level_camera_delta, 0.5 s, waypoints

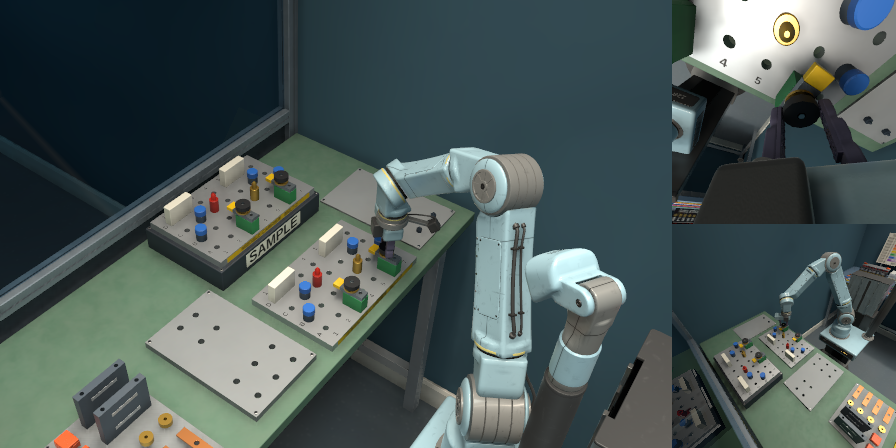R 158 1123 1205, 0 100 0, -17 0 99, 35. Base. Camera 2070, 2 66 75, 100 -4 0

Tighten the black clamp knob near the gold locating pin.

R485500507500622500490 B500500500
